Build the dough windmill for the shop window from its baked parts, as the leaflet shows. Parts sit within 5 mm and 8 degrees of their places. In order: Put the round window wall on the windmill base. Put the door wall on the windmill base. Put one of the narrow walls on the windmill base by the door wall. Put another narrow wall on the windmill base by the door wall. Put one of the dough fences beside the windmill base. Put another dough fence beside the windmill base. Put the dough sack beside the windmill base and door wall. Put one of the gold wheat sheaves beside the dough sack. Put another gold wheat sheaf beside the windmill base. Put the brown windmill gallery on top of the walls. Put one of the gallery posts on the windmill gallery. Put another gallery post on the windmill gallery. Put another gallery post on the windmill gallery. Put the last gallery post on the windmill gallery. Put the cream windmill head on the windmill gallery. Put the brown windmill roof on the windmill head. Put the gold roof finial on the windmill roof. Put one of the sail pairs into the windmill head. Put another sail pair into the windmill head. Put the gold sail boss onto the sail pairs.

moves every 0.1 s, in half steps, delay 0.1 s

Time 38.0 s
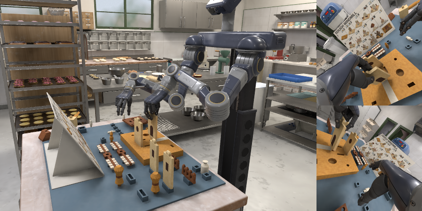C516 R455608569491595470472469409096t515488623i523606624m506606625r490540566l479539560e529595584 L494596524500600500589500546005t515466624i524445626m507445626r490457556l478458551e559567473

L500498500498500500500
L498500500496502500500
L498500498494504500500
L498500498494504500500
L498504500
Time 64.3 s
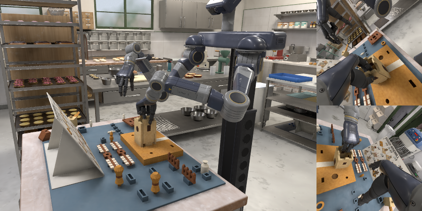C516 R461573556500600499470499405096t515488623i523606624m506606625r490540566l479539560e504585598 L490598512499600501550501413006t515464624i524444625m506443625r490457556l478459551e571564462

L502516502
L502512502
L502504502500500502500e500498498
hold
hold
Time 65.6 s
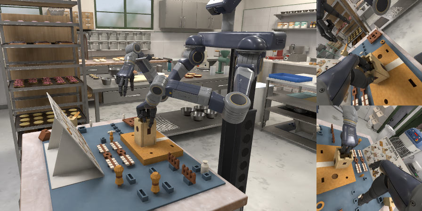C516 R461573556500600499470499405096t515488623i523606624m506606625r490540566l479539560e504585598 L490601512499600501550501413006t515464624i524444625m506443625r490457556l478459551e572565462

R502542502490488502500 Lt501500500i500501500m500501500
R502558504484482502500 Lt500501500i500498500m500498500
R502570506482480502500 L502496502t500502500i500497500m500497500
R502578506480478502500 L502476500t500503500i500496500m500496500
R502580504478476504500 L504450500500498500500t500506500i500493500m500494500r500501502l500501502
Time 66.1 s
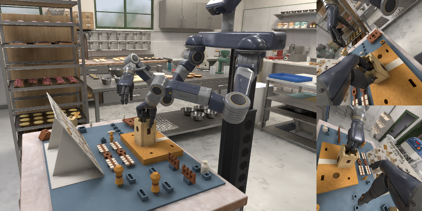C516 R461587556499599487484487402096t515488623i523606624m506606625r490540566l479539560e512593603 L490601512499600501550501413010t515467624i524441625m506441625r490457556l478459551e572565462

R502578504480478504500 L508430494502492500500t500504500m500495500r500503503l500501504
R502572504482480502500 L512424484502486500500t500503500r500502506l500501503e506466482
R502558502484484502500 L518434474504476498500r500501504l501502503e522472478
R502542502488488502500 L524454468506466498500l501502503e536488478
R502522502 L526484466508464498500r500500502e546506484
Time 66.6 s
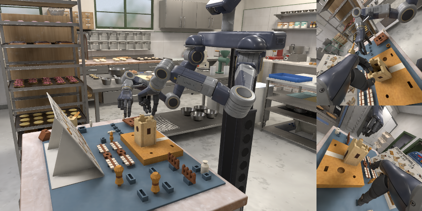C516 R461606556501595470502470405096t515488623i523606624m506606625r490540566l479539560e523599607 L493584508499600503562503422021t515471624i524435625m506435625r490460562l478461556e574558458

L526508466508464498500r500500502
L526524466506464498500r500500502l500500502
L526528464506464498500r500500502
L526530466506464498500r500500502
L526530466506464498500l500499501
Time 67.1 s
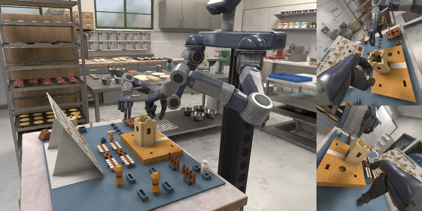C516 R461608556501595469504469405096t515488623i523606624m506606625r490540566l479539560e524599608 L500588498499600510585506448021t515472624i524435625m506435625r490460565l478462559e589564456

L526530466508464496500
L526528466508464496500e550524508
L526528466506464498500e550522510
L526530466504464498500
L526530468506464498500
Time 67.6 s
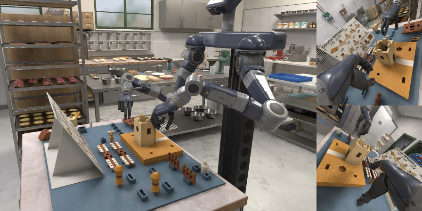C516 R461608556501595469504469405096t515488623i523606624m506606625r490540566l479539560e524600608 L506596489497599516598506481021t515472624i524435625m506435625r490460566l478461560e604571458

L526528466506464498500
L526528466506464498500
L526530468506464498500
L526530466506464498500
L526528466506464496500e530520526
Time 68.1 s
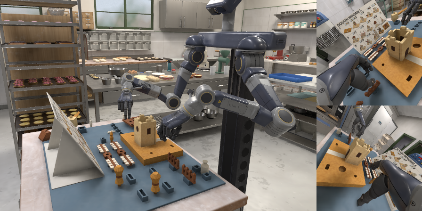C516 R461608556501595469504469405096t515488623i523606624m506606625r490540566l479539560e524600608 L513604479492598520599504516021t515472624i524435625m506435625r490460566l478461560e616580466

L526528468506466496500e526518526
L524526470506468498500e522520528
L520522476504474498500
L514516484502480498500
L508508492
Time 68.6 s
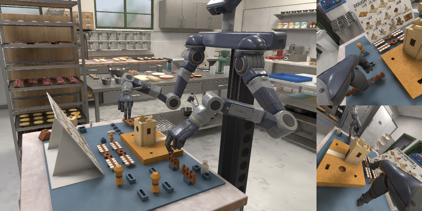C516 R461608556501595469504469405096t515488623i523606624m506606625r490540566l479539560e523600608 L519612471488597523590501543021t515472624i524435625m506435625r490460566l478461560e623586474

hold
hold
L502498500500500500500
hold
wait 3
R500498500
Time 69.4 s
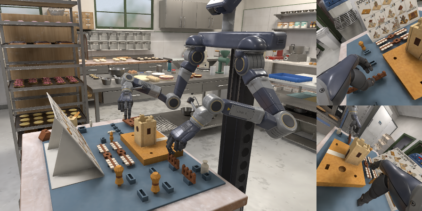C516 R461608556501595469504469405096t515488623i523606624m506606625r490540566l479539560e523600608 L519612470488597523589500546021t515472624i524435625m506435625r490460566l478461560e624587475

hold
hold
hold
L498516506
L494532510
L494538512
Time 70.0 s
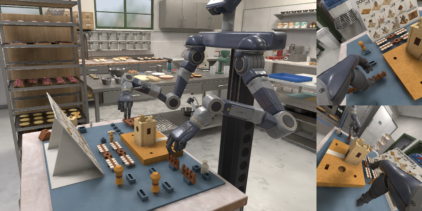C516 R461608556501595469504469405096t515488623i523606624m506606625r490540566l479539560e523600607 L519614470488597523589500546021t515472624i524435625m506435625r490460566l478461560e624587476

L496536512
L498530510
L498520506
L500510504
hold
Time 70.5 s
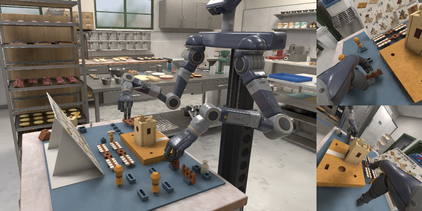C516 R461608556501595469504469405096t515488623i523606624m506606625r490540566l479539560e523600607 L517622472488597523589500546021t515472624i524435625m506435625r490460566l478461560e623591481

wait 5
L502498500
hold
hold
hold
Lt500496500i500504500m500504500
hold
Lt500496500i500505500m500505500
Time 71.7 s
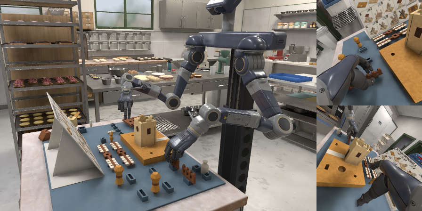C516 R461608556501595469504469405096t515488623i523606624m506606625r490540566l479539560e523600607 L517623472488597523589500546018t515470624i524437625m506437625r490460566l478461560e623591481

Lt500496500i500505500m500505500
Li500505500m500505500
Lt500497500i500505500m500505500
Lt500496500i500505500m500505500
Lt500501500i500505500m499500500
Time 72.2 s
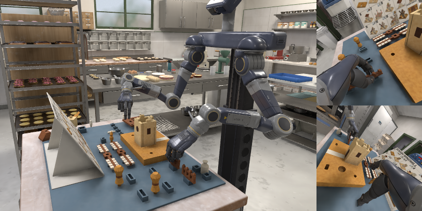C516 R461608556501595469504469405096t515488623i523606624m506606625r490540566l479539560e523600607 L517623472488597523589500546006t515465624i524444626m507444625r490460566l478461560e623591481

Lt500497499i499502499m500501499
Lt501492497i499503498m500503498r500499498l501500498
L502488502t501489497i499504498m500505498r500500497
L502468502i499504498r500500497l501500497e494488480
L500452504i499505498r500500497e492482474
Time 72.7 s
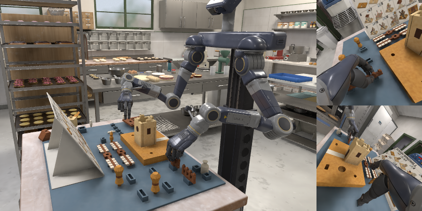C516 R461608556501595469504469405096t515488623i523606624m506606625r490540566l479539560e523600607 L517621472488597523589500546004t515464624i524445625m507445625r490460563l479461558e623591480

R502498502 L500446506r500500497l501500497e488482474
L498438512r500500497e484482472
L496430528r500500497l500500498e474480466
L490430548r500499497l500500498e462480466
L484436568e450484470
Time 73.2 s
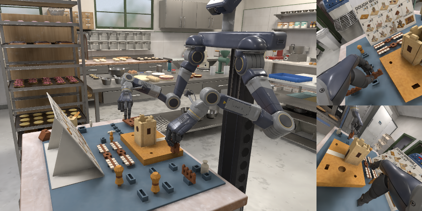C516 R461608556501595469504469405096t515488623i523606624m506606625r490540566l479539560e523600607 L516605477488597523589500546004t515464624i524445625m507445625r491460559l479461554e620586473

L482450582l500499498e440488478
L480470592r499499498e434496486
L478484596e426498494
L477488598e420498500
L477488598r500498499l500499499e414496506
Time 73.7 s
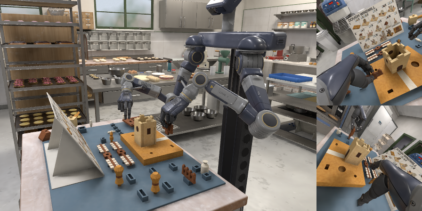C516 R461608556501595469504469405096t515488623i523606624m506606625r490540566l479539560e523600607 L510595500488597523589500546004t515464624i524445625m507445625r490459556l479460552e604584468

L477488600e408492512
L477488598e404490518
L478488596e402488525
L477492598e404488536
L477500598e412488544
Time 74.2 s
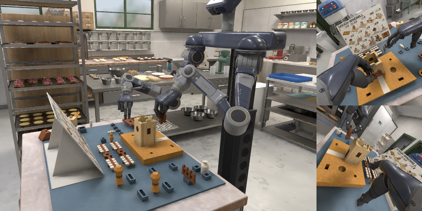C516 R461608556501595469504469405096t515488623i523606624m506606625r490540566l479539560e523600607 L504592527488597523589500546004t515464624i524445625m507445625r490457556l478459551e578582472

L480520590e434496546
L484546578e464510544
L488566562e490520538
L492574546e504524528
L496570530e512522518
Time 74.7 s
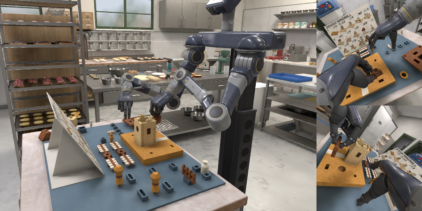C516 R461608556501595469504469405096t515488623i523606624m506606625r490540566l479539560e523599607 L498603548488597523589500546004t515464624i524445625m507445625r490457556l478459551e563582484

L500556516
L500536506
hold
L504502500
hold
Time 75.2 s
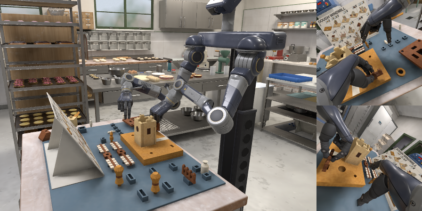C516 R461608556501595469504469405096t515488623i523606624m506606625r490540566l479539560e523599607 L498614551488597523589500546004t515464624i524445625m507445625r490457556l478459551e566587486

hold
L498500498500500498500
L494502496498502496500
L496508496
L500512498
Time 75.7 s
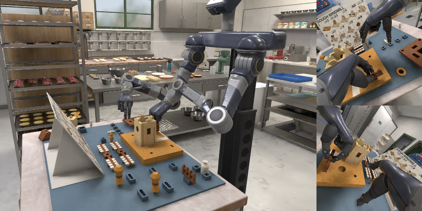C516 R461608556501595469504469405096t515488623i523606624m506606625r490540566l479539560e523599607 L497615551490597522589499545004t515464624i524445625m507445625r490457556l478459551e566586486

L502514500
L504516500
L504518500
L502518500
L502512500
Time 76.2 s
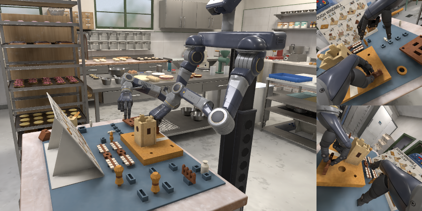C516 R461608556501595469504469405096t515488623i523606624m506606625r490540566l479539560e523600607 L497619551490597522589499545004t515464624i524445625m507445625r490457556l478459551e568588487

hold
hold
Lt500494498i499504499
Lt500498499i500501499m500501499
Lt500501500i500499500m500499500
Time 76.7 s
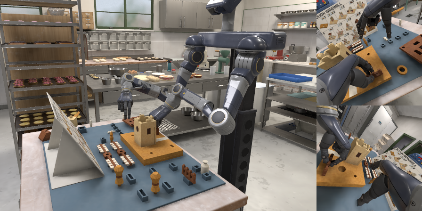C516 R461608556501595469504469405096t515488623i523606624m506606625r490540566l479539560e523599607 L497620551490597522589499545004t515464624i524445625m507445625r490457556l478459551e568588487

Lt500502500i500498500m500498500
Lt500503500i500497500m500496500
Lt500504500i500496500m500496500
Lt500506500i500492500m500492500r500502504l500500503
Lt500504500l500501503
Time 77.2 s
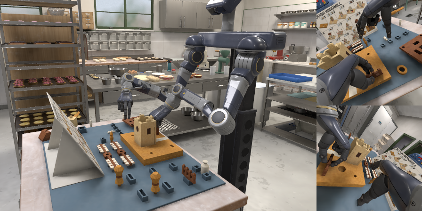C516 R461608556501595469504469405096t515488623i523606624m506606625r490540566l479539560e523600607 L497621551490597522589499545013t515468624i524440625m507440625r490457556l478459551e568588487

Lr500502507l501502506
Lr500500504l500501503
Lr500500502l500500503
Lr500500502l500500502
L502494498
L504472494r500500502e492488490
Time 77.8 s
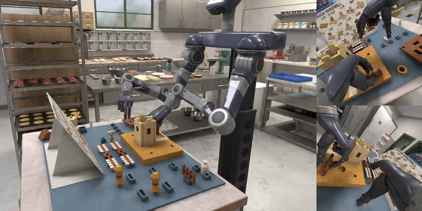C516 R461608556501595469504469405096t515488623i523606624m506606625r490540566l479539560e523600607 L497620551490597522589499545022t515471624i524435625m507434625r490459563l478460557e568588487

L508448490r500500502l501500501e484482486
L508424488e474476490
L506408492r500501501e464468494
L504398496e454460498
L504398492e452458498
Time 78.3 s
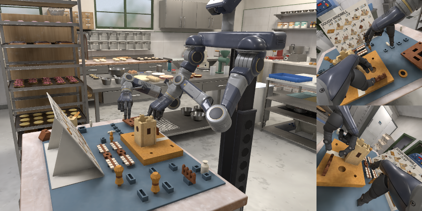C516 R461608556501595469504469405096t515488623i523606624m506606625r490540566l479539560e523599607 L498605548490597522589499545022t515472624i524435625m507434625r490459566l479461559e563583485

L514412468498500498500e474464484
L524436438496500498500e506476466
L530476416494500498500e544496450
L534510404494500498500e576514446
L535526402494500496500e594524452
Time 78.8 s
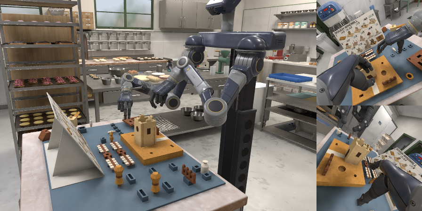C516 R461608556501595469504469405096t515488623i523606624m506606625r490540566l479539560e523600607 L502586536491598519589499545022t515472624i524435625m507434625r490460566l479461559e561576478

L535530402494500496500e600524461
L534532404492500496500e604520469
L534532404492500498500e604514479
L532530404494500498500e602512487
L534530404494498496500e598510495
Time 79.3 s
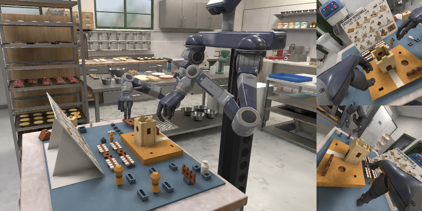C516 R461608556501595469504469405096t515488623i523606624m506606625r490540566l479539560e523599607 L511594509494599513589500545022t515472624i524435625m507434625r490460566l479461559e589581468

L534530404492498496500e592504498
L534530404492500498500e586500504
L534532404494500498500e580498508
L532530404494498496500e568494508
L533530402492498496500e558490508
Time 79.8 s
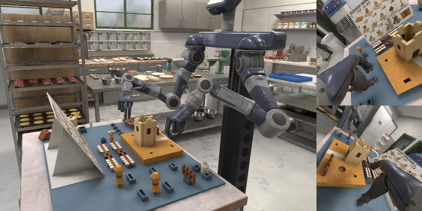C516 R461608556501595469504469405096t515488623i523606624m506606625r490540566l479539560e523600607 L520603482496600508589500546022t515472624i524435625m507434625r490460566l479461559e614583468

L532530404492500498500e552490506
L532530408494500498500e544490506
L530526414494500498500e534488504
L526522430494500498500
L520516448
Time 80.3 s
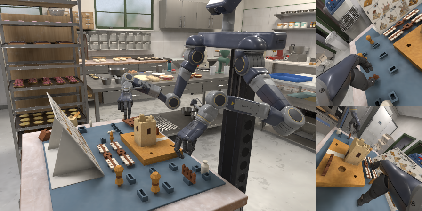C516 R461608556501595469504469405096t515488623i523606624m506606625r490540566l479539560e523599607 L528611456499600502589500546022t515472624i524435625m507434625r490460566l479461559e628580470

L510508474
L504500494498498500500
hold
hold
hold
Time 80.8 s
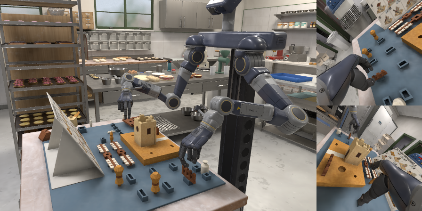C516 R461608556501595469504469405096t515488623i523606624m506606625r490540566l479539560e523599607 L530614448500600500588500547022t515472624i524435625m507434625r490460566l479461559e630579471

hold
hold
L500500504
hold
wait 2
L498522502500502500500
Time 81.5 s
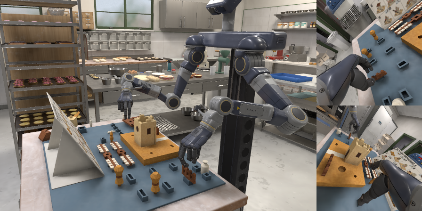C516 R461608556501595469504469405096t515488623i523606624m506606625r490540566l479539560e523599607 L530614448500600500588500547022t515472624i524435625m507434625r490460566l479461559e630579471

L496542504
L500544502
L502532502500500500500
L502518502
hold
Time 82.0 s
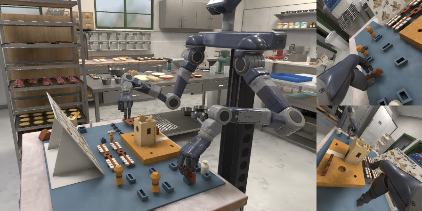C516 R461608556501595469504469405096t515488623i523606624m506606625r490540566l479539560e523599607 L530623449500600500589500546022t515472624i524435625m507434625r490460566l479461559e630583474

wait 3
Lt500497500i500504500m500504500
Lt500496500i500505500m500505500
Li500505500m500505500
Lt500497500i499505500m500505500
Lt500497500i499505500m500505500
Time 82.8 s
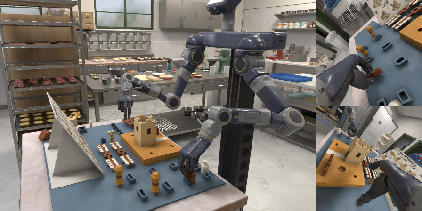C516 R461608556501595469504469405096t515488623i523606624m506606625r490540566l479539560e523599607 L530623449500600500589500546014t515468624i524439625m507439625r490460566l479461559e630583474

Lt500497500i500505500m500505500
Lt500497500i500505500m500505500
Lt500501500i500501500m500505500
Lt500497499i499502499m500501499
Lt501492497i499503498m499503497r500499498l500500498
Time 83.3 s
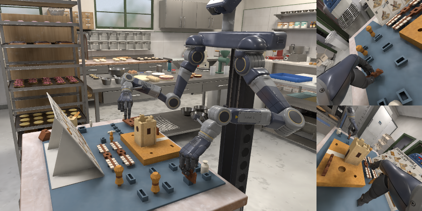C516 R461608556501595469504469405096t515488623i523606624m506606625r490540566l479539560e523599607 L529623449500600500589500546007t515467624i524445626m507445626r490460566l479461559e630583474

Lt501490497i499504498r500500497
Lm499504498r500500497l501500497
L502494502i499505499r500500497
L502478502r500500497l501500498e498488486
L502460502r500500497l500500498e498480478
L500448504
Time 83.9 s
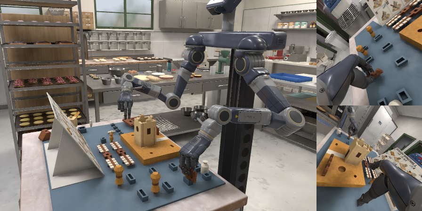C516 R461608556501595469504469405096t515488623i523606624m506606625r490540566l479539560e523600607 L530621449500600500589500546004t515465624i523445626m506445625r490460561l479460555e630582473

L500448512i499505498r500500497l500500498
L494460538
L488474568
L486486588r499499499l500499499
L484496596e472518506
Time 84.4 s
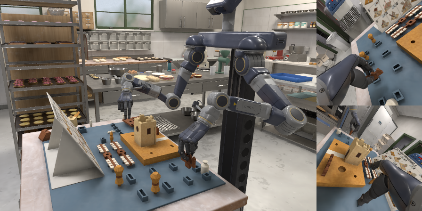C516 R461608555501595469504469405096t515488623i523606624m506606625r490540566l479539560e523600607 L528610456500600500589500546004t515465624i523445625m506445625r491460558l479460553e628580470

L483500600e464518504
L483502598t501491498r500499499l500499499e458522506
L483502598e450524510
L483500598e444524510
L483500598r500498499e436524512
